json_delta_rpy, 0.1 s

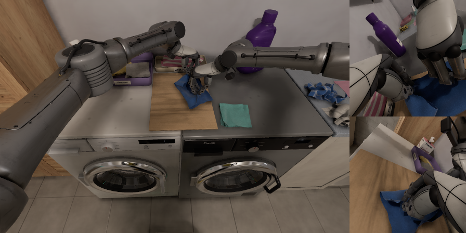R 704 -104 57, 2 5 -100, 36 93 5, 0, tips 18 46 132, 25 61 135, 6 61 134, -11 58 131. L 815 -77 78, 4 -11 -99, -36 93 -12, 0, tips 18 -45 133, 24 -59 136, 6 -60 135, -11 -54 131. Base. Head 0 49. Camera 136 -2 546, 65 0 -76, 0 -100 0

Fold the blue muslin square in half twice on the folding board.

{"right": {"position": {"x": 1.1, "y": -1.4, "z": -3.0}, "rotation": {"roll": -0.1, "pitch": 0.0, "yaw": -0.1}}}
